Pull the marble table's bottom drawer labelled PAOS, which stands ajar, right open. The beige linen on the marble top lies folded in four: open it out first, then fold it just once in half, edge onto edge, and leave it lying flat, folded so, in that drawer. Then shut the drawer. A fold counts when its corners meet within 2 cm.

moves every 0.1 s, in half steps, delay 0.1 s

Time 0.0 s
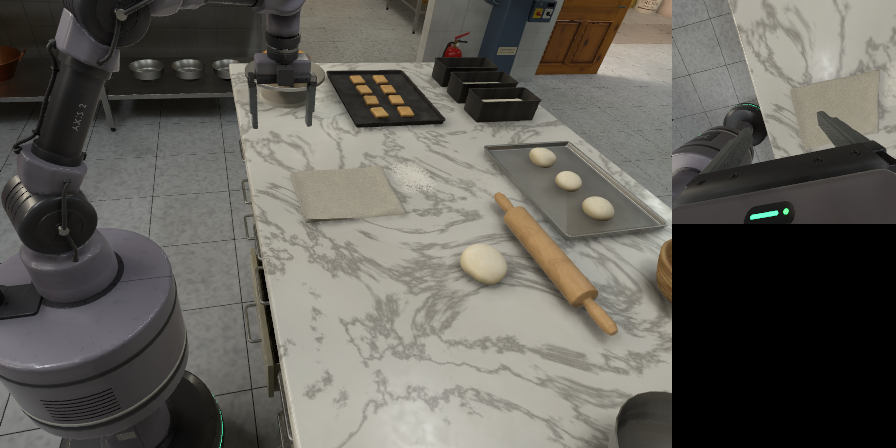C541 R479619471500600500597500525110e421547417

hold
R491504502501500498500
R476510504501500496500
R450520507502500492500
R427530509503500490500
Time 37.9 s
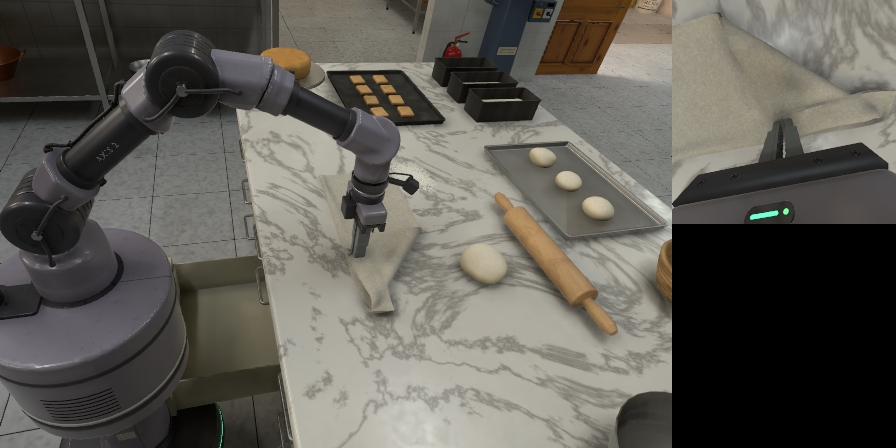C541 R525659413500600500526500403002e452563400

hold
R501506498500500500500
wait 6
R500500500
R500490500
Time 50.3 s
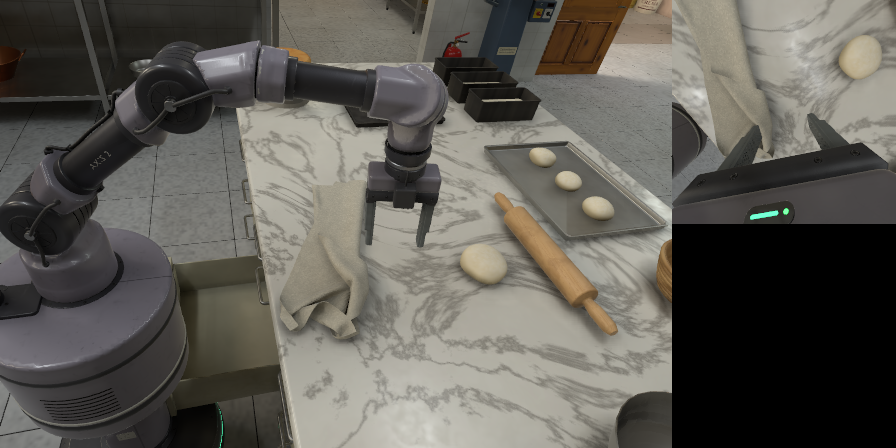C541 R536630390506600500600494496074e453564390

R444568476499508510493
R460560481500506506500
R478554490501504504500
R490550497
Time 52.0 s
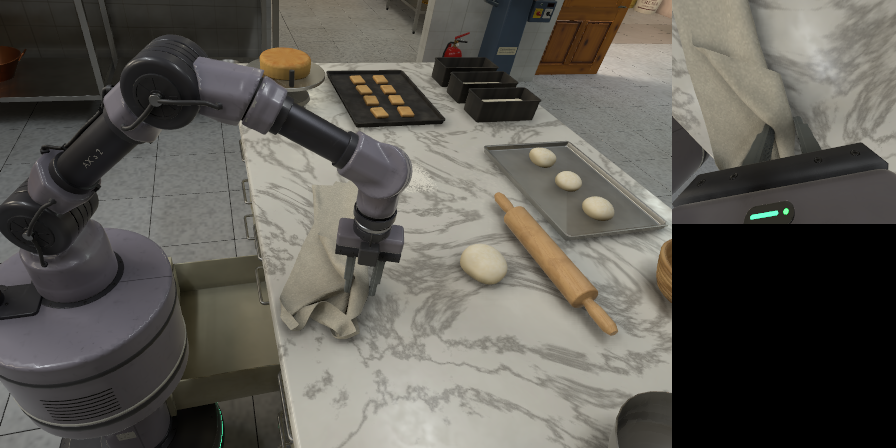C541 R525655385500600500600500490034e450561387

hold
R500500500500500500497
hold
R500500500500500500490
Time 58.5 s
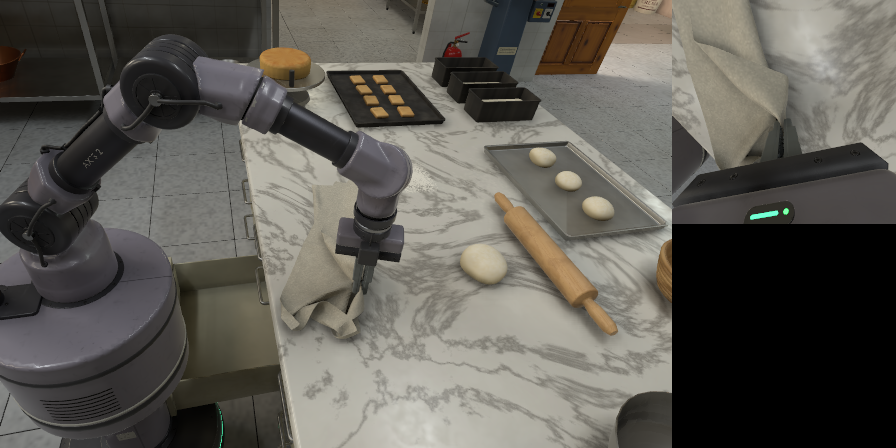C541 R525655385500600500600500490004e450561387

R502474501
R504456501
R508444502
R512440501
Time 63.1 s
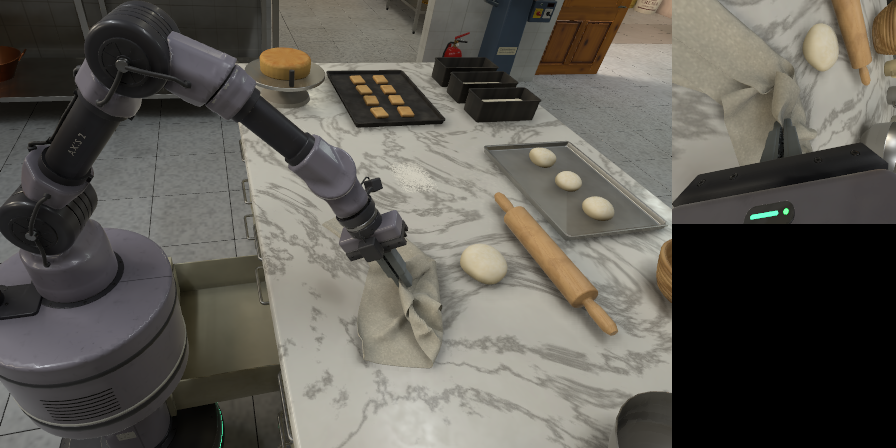C541 R545651387560580491578440485004e440552391

R462510508499500502526
R481506503
R494504500
hold
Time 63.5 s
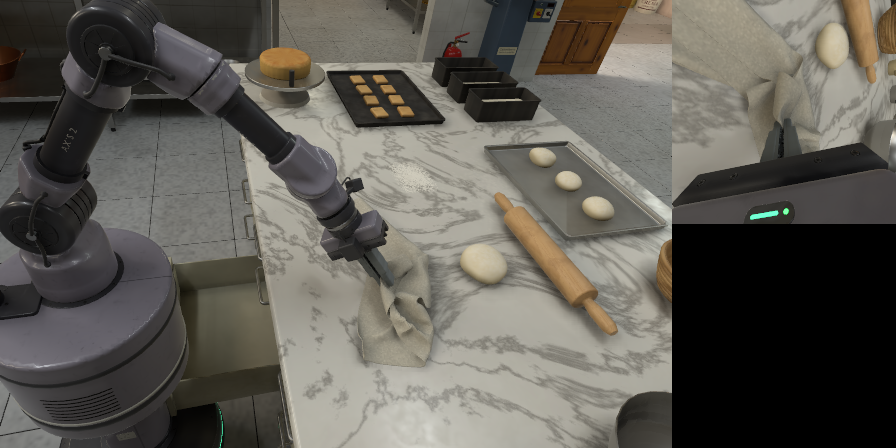C541 R539653388560580491578440485004e435549391

hold
hold
hold
hold
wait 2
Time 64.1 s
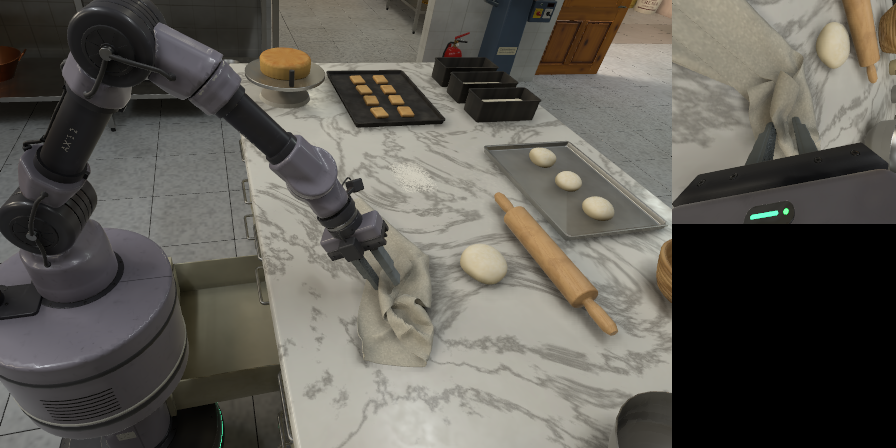C541 R539653388559580491579440485030e436549391

R498498499
R491486502
R485472502
R472448505
R461428506503506503513
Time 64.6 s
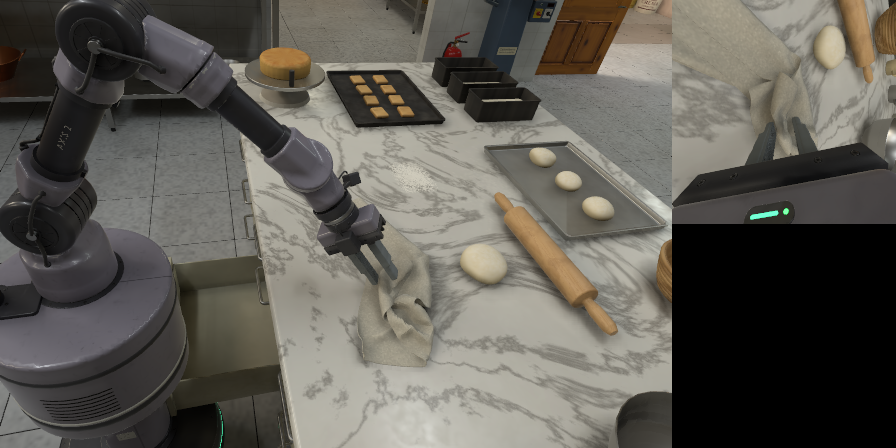C541 R537650388559580491578440485030e433548391

R457416507507520510500
R460412508514534518529
R462410508520546524500
R462408508524556527518
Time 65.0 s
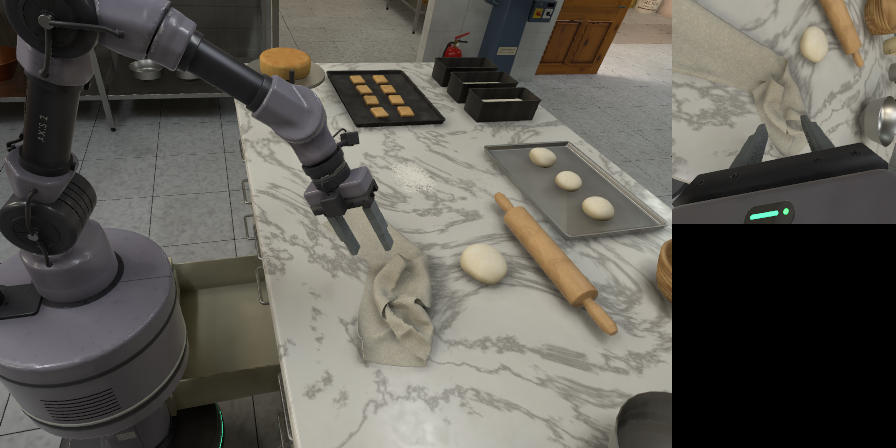C541 R527630389550585487579448466059e420542392

R464408511525558530500
R464408511525560530516
R464408511523560529500
R463408513523558529514
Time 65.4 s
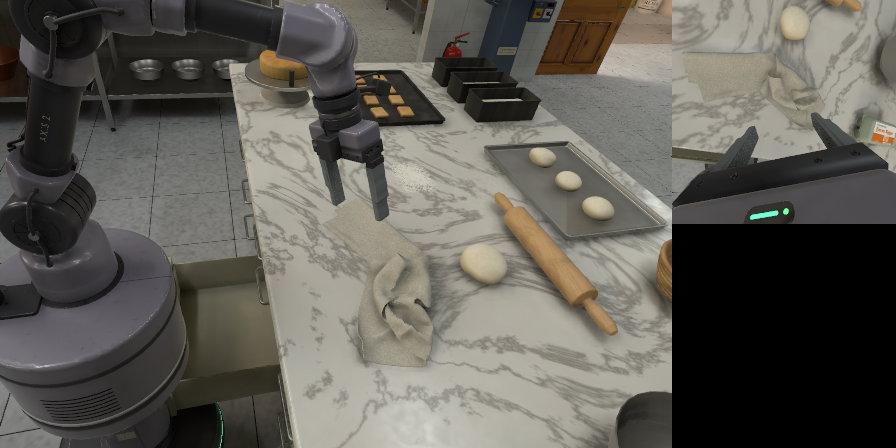C541 R520612391529595486566470431091e421542392

R465414513523556529500
R470422512522550527505
R478444511515538521500
R485468508511524513500
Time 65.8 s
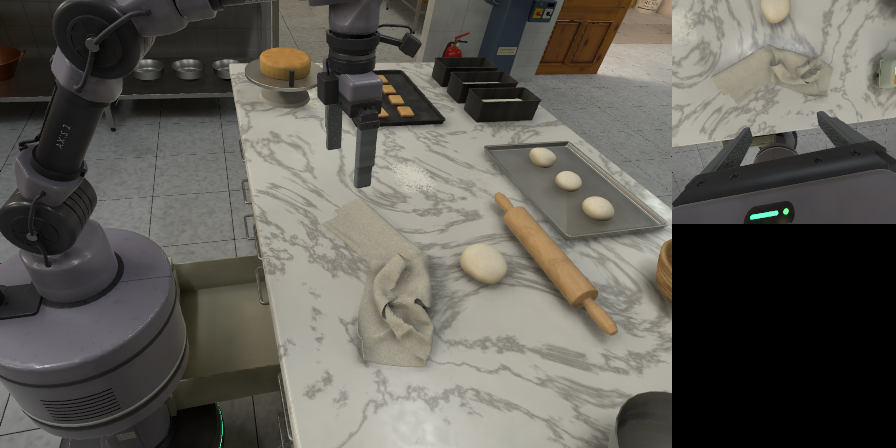C541 R512590394505600497533496406110e432547392

R493488504506512508500
hold
hold
R500500500
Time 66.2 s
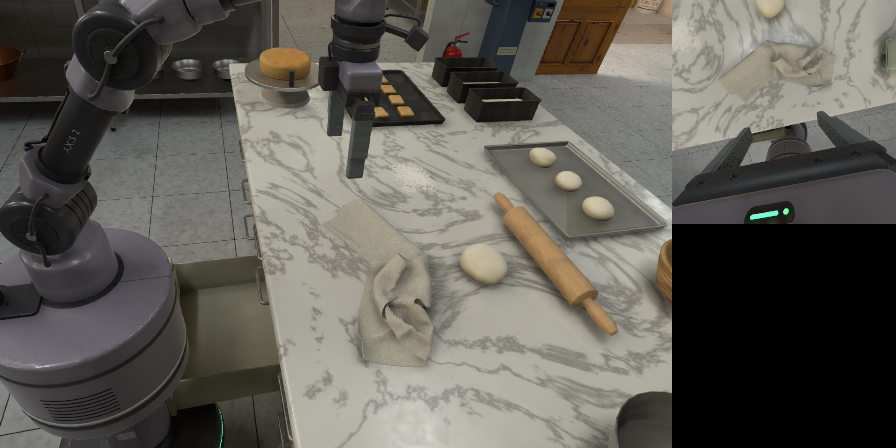C541 R510588395500600500525500403110e437550391

hold
hold
R508514500500496500496
R520530501500490500485
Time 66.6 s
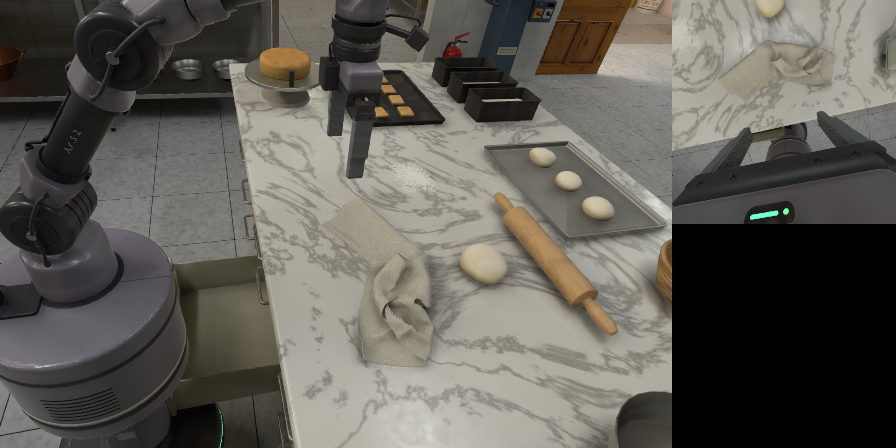C541 R511588395500600500526500403110e437550391

R539552502500482500500
R553570504500476500479
R559580506500472500500
R560584506501470498489
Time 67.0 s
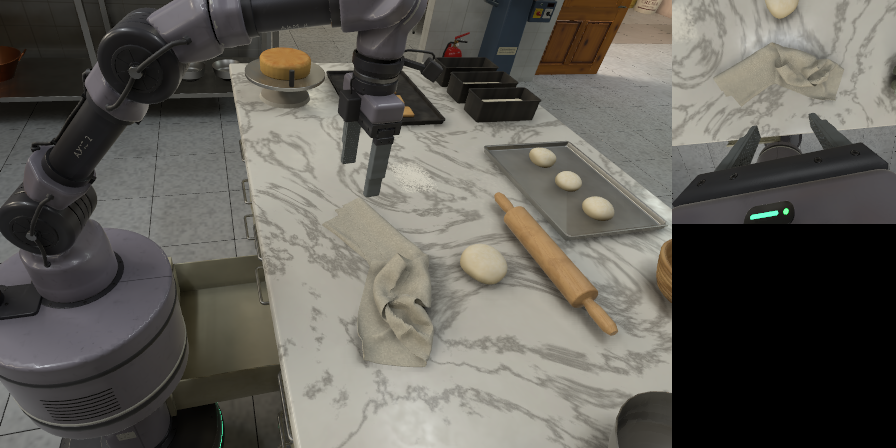C541 R520601396499600500540501408084e443554392

R563586505499470498500
R563586505499470498489
R564584507501470496500
R562584507501472496489
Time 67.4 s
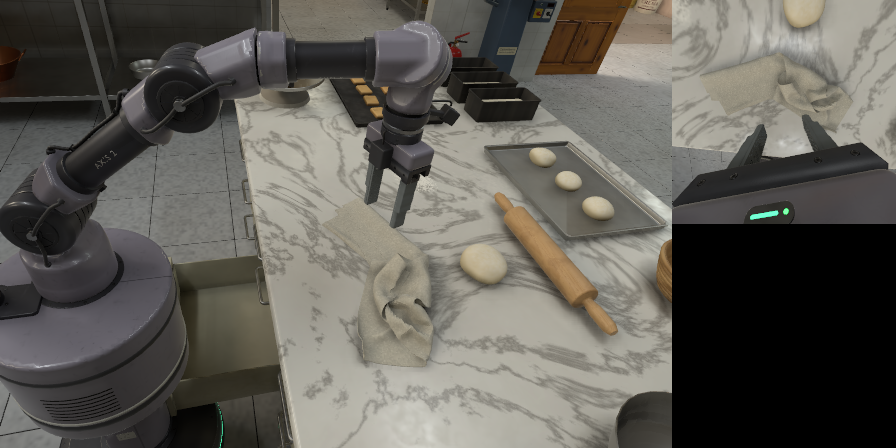C541 R533620397498600500559501420062e454565393

R559584506501474498500
R555580505501476498500
R539568502501484496500
R520558501501490496500
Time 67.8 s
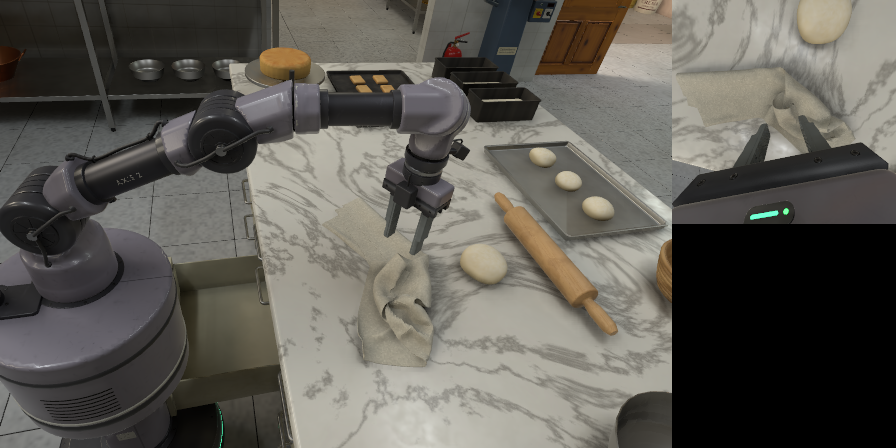C541 R544637398498600500573501432051e466581394

R508552502
R506550502
R502542501
R500534500
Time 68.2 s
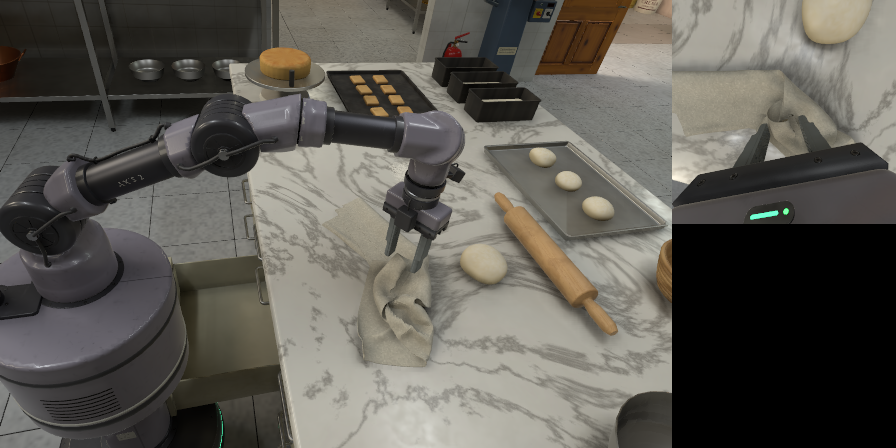C541 R546649399499600500575501434051e467583394

R500518500
hold
hold
R502500499500500500489
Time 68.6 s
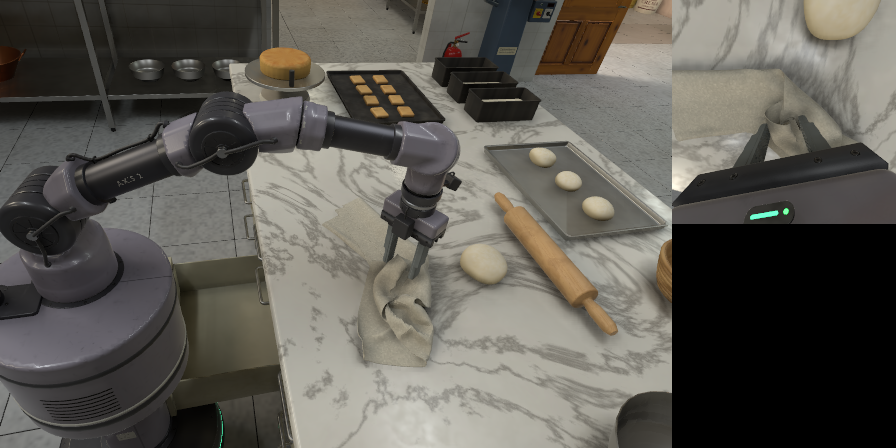C541 R546652399500600500575500434051e466582394

hold
R500500500
hold
hold
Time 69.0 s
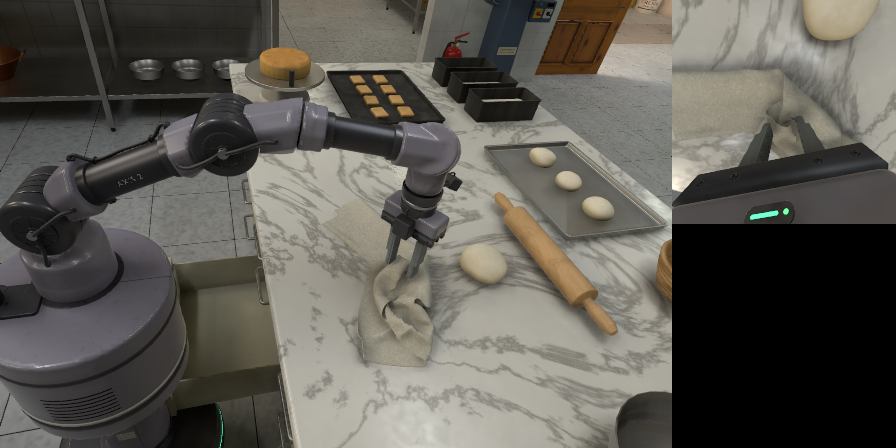C541 R546652398500600500575500434040e466582394

hold
R500500500500500500490
hold
R500500500500500500490
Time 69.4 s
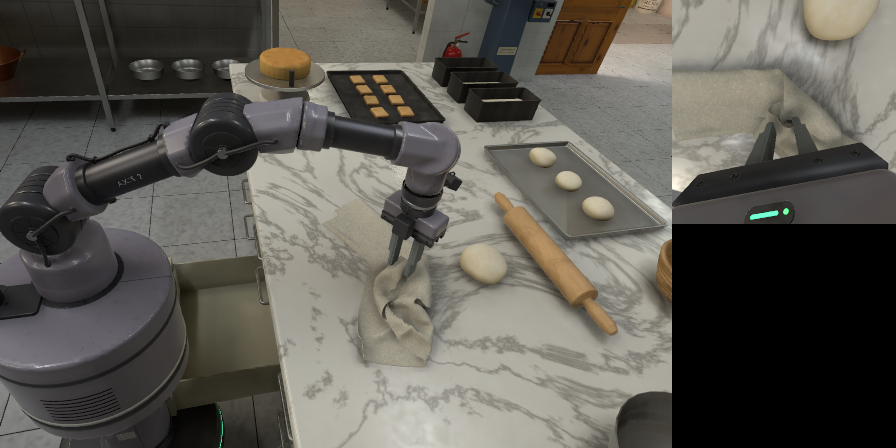C541 R546652398500600500575500434030e466582394

hold
hold
hold
R500500500500500500490
hold
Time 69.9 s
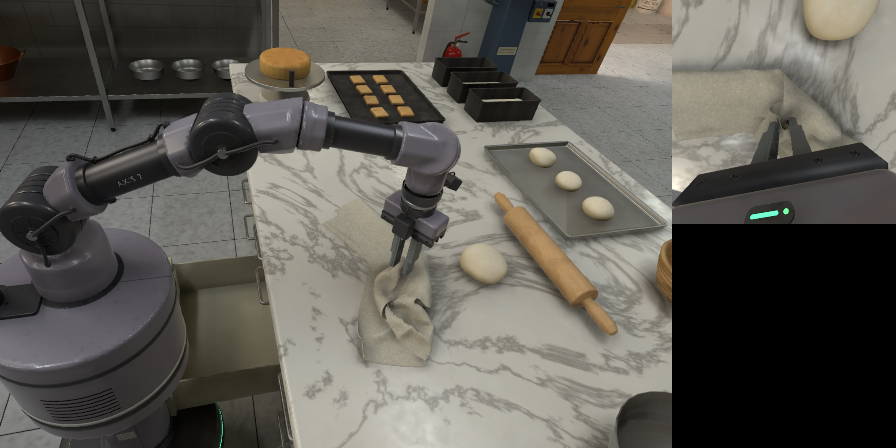C541 R546652398500600500575500434020e466582394

hold
hold
R500500500500500500495
R500500500500500500495
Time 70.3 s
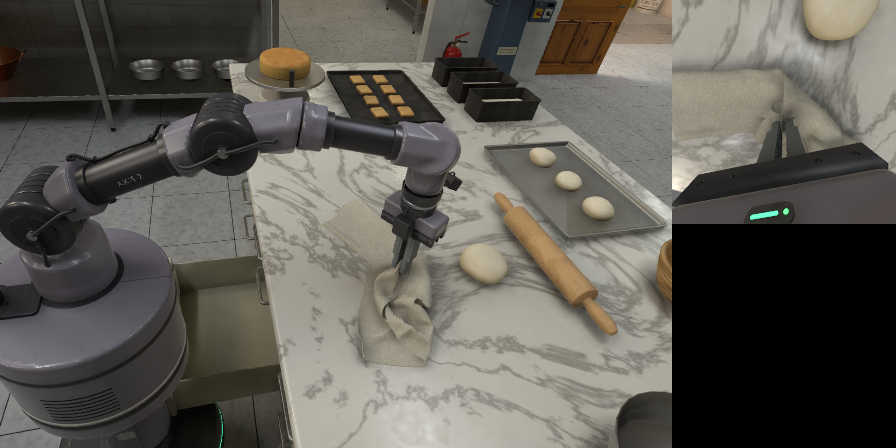C541 R546652398500600500575500434009e466582394

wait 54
R500496500
R500482500
R500466500
R502446499499500498500
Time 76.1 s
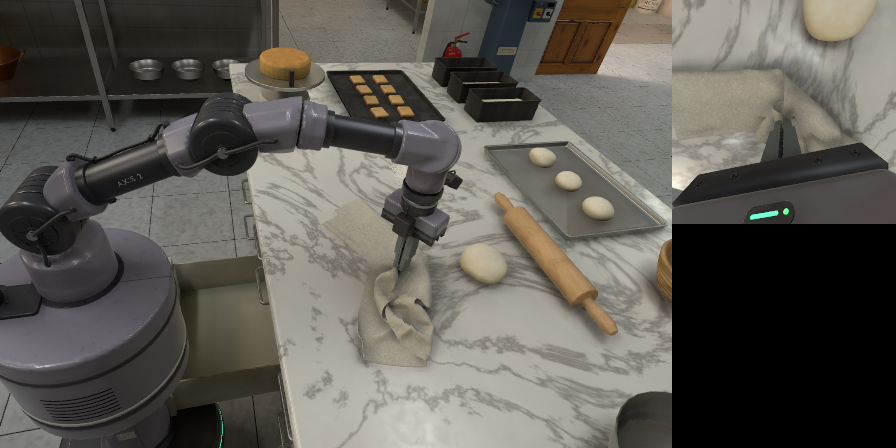C541 R546651398500600500575500434003e466582394

R505430495500500494500
R511422491500500485500
R514422485501500480500
R512434487501500482500
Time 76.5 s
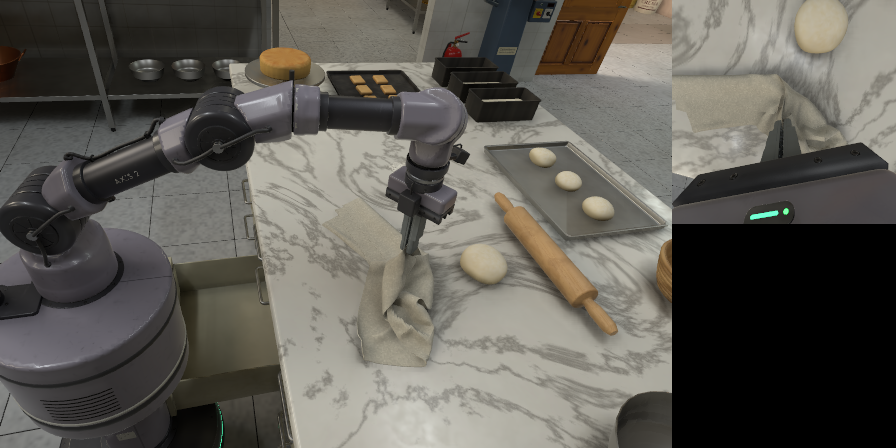C541 R547636397506600500575496434003e464578393

R511454491500500485500
R507478496
hold
hold
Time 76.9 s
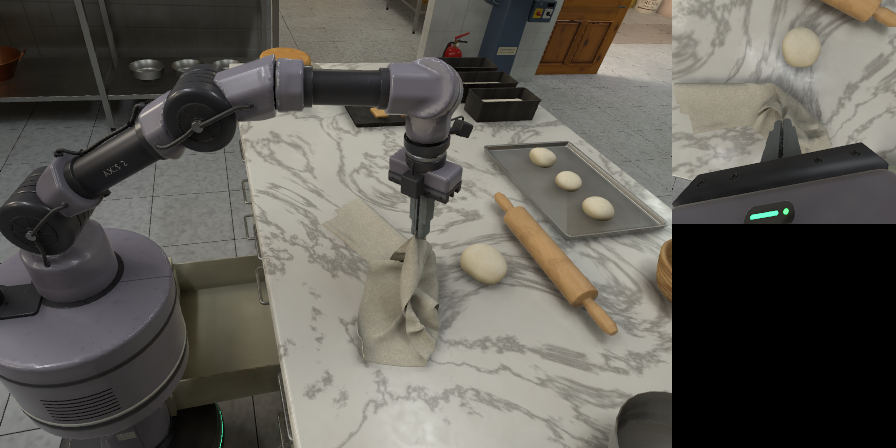C541 R549626395516599501574488434003e460571392

hold
R500500500
hold
hold
R506484493500498494500
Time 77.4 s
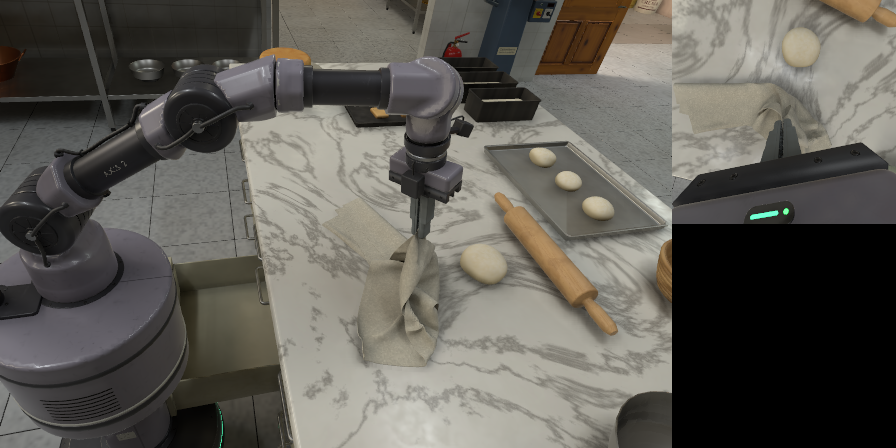C541 R550626395517599501574488434003e460572392

R514466487499496487500
R522446481497494482500
R532436474496492478500
R540434468495490474500
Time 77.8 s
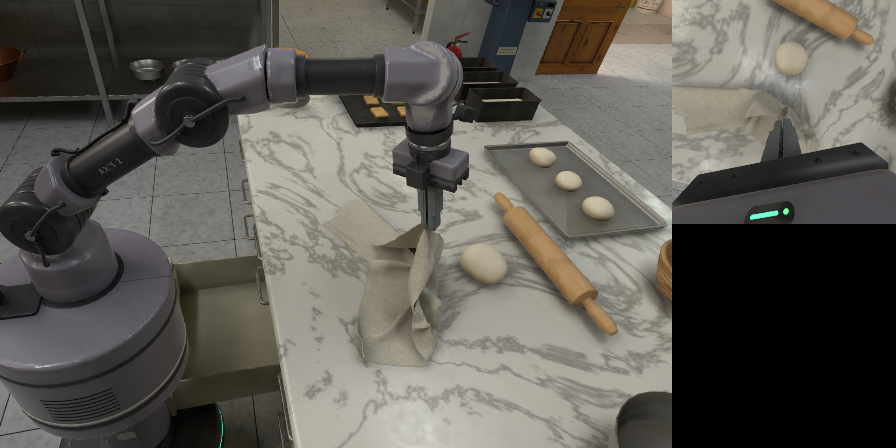C541 R553617392526596500575480437003e458569391

R546440463493488471500
R542456470493490473500
R534470476495492480500
R518482486497496489500
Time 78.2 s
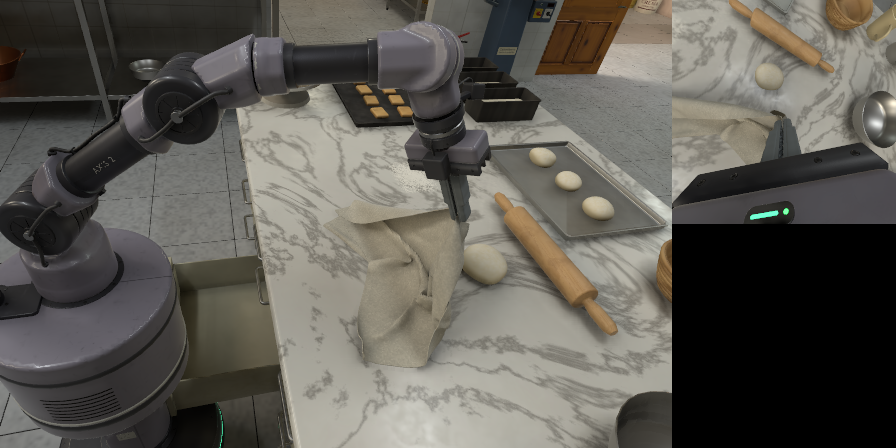C541 R562606385544590499574463444003e456566388

hold
hold
hold
hold
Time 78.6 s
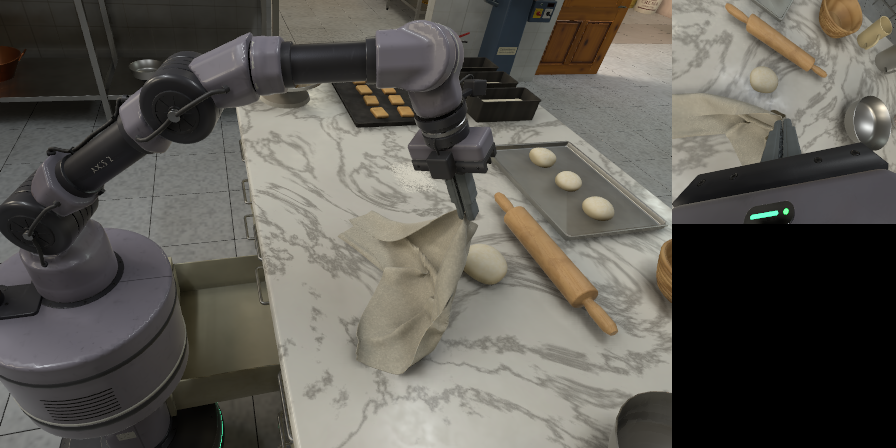C541 R563605384546589499574460445003e455566387

hold
hold
hold
hold
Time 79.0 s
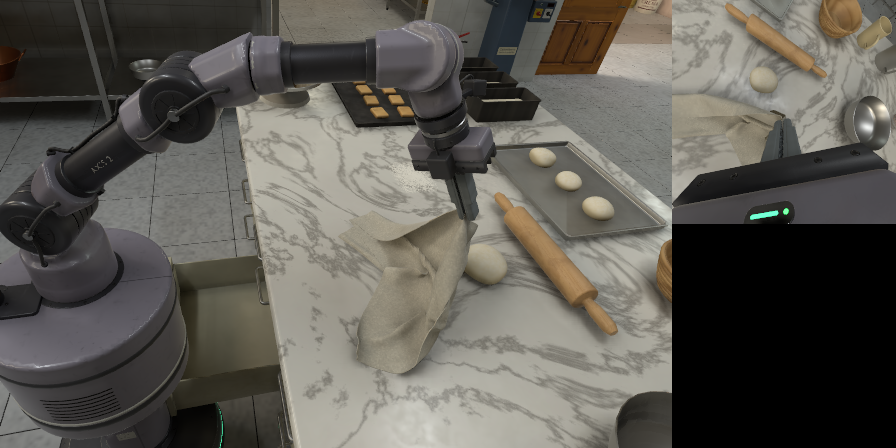C541 R563605384547588499574460445003e455566387

R513508491499500496500
R526520480496498493500
R540532469494496490500
R550540462493496488500
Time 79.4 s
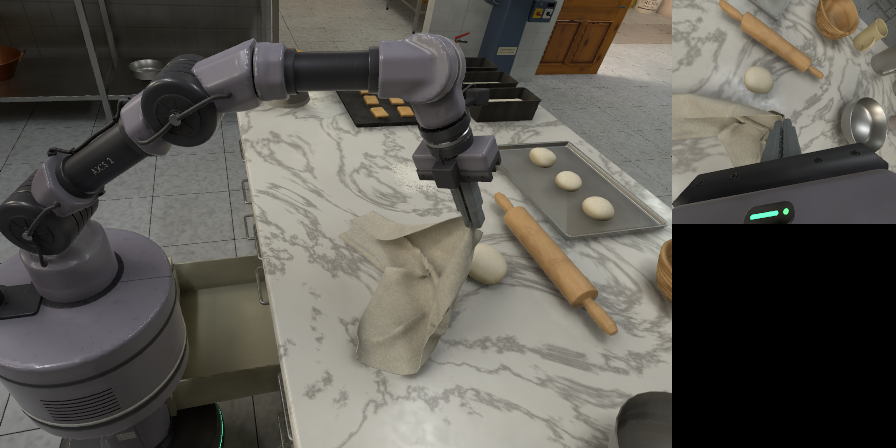C541 R567608381549587498573457447003e456567387

R553548459493498488500
R551552460493498488500
R546554463493496488500
R541556466495496488500
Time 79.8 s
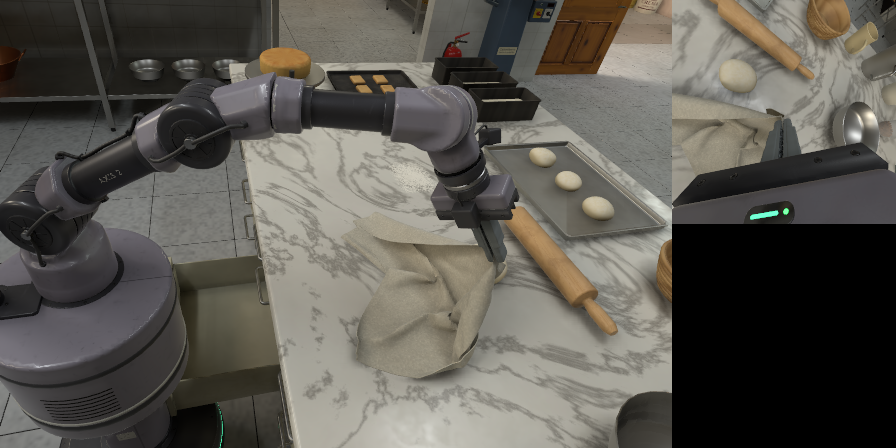C541 R578619373556583495571449451003e461573384

R537562471494498490500
R534564474494498492500
R530566475494498492500
R523566475495498495500
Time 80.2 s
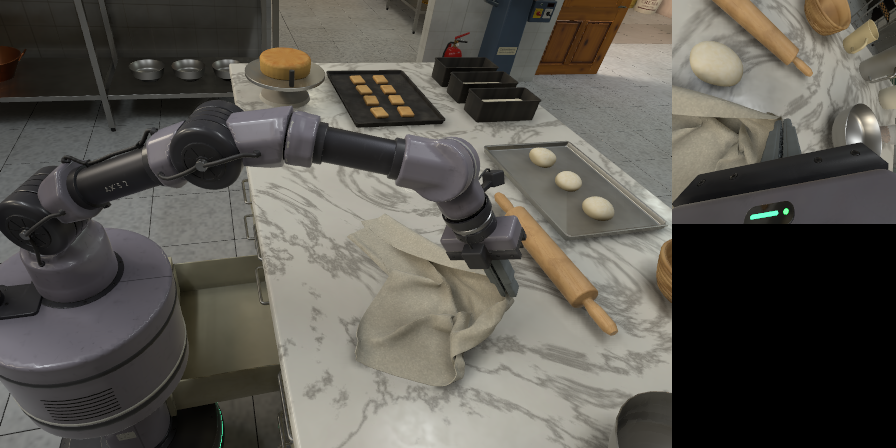C541 R586632367561579493569443455003e465579381

R513564485497498497500
R504562493
R491560502499500502500
R486556506501500504500
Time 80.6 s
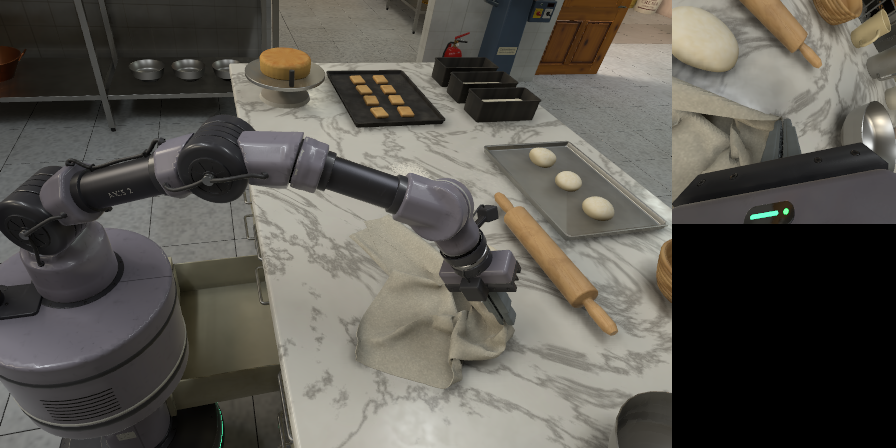C541 R588646364562578492569442456003e467584379

R486546506
R488536505501500502523
R493520504
R498508501499500502500
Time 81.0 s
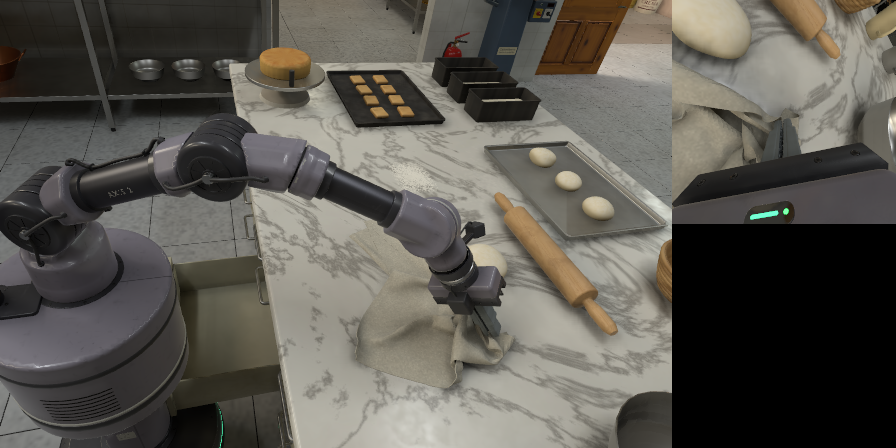C541 R585655365560580493570443456003e467584380

hold
hold
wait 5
R498500501
R493488502
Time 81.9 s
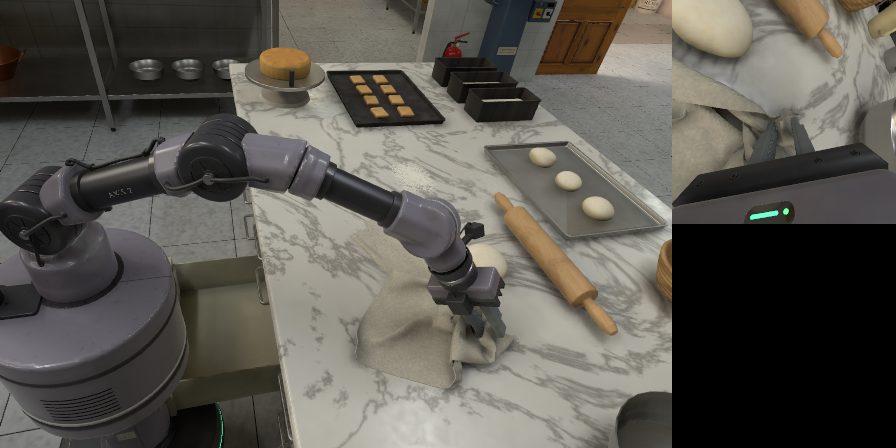C541 R585656366560580493570444456025e467584380

R487472503
R474446503
R461426506501502502508
R449420511504508507500
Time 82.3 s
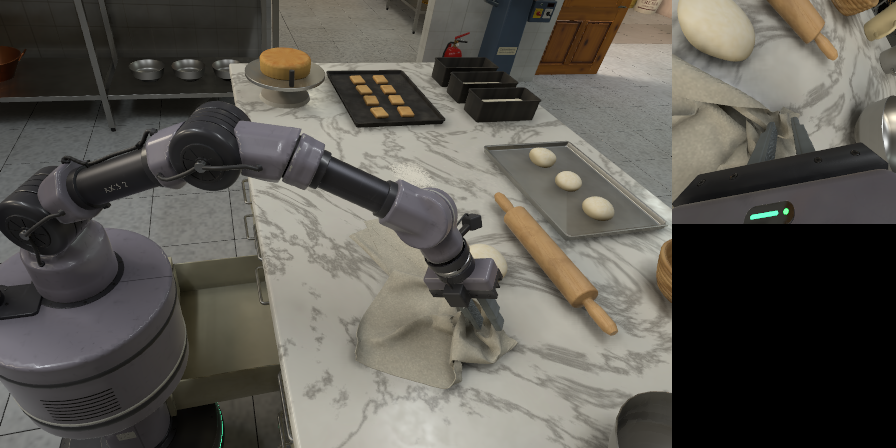C541 R582649366560580493570443456026e463578380

R439426516507514512517
R430432520508520515500
R423434522510522517509
R422436526509524519500
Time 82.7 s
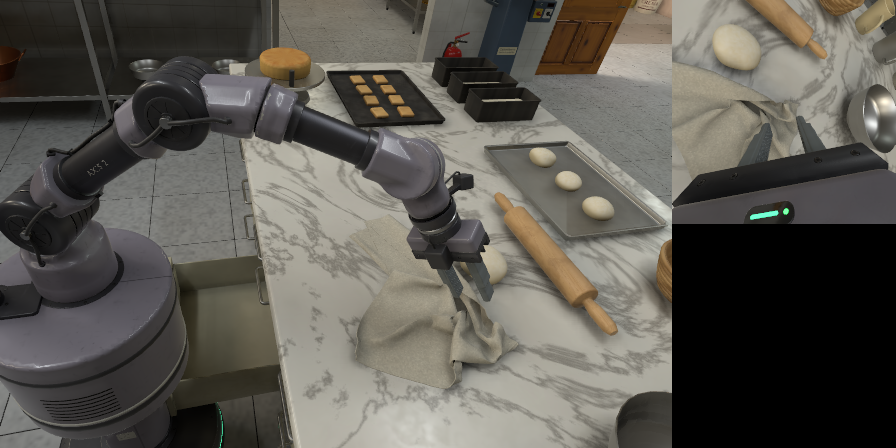C541 R571635369555583491569449449043e453564383

R422438526509524521509
R422438526511524522500
R420438526511524520510
R420436526511524520500
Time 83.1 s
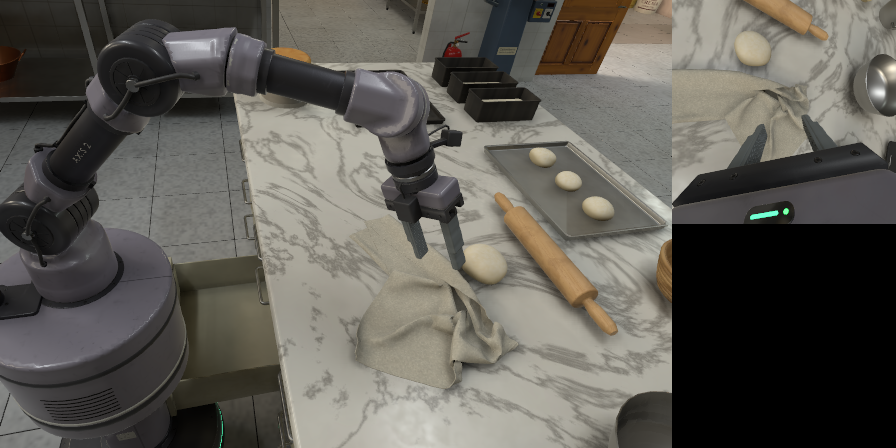C541 R554621374543590489564461434061e444555386

R422436526511524520509
R422438526509524519500
R422438528509524521509
R422436528511524522500
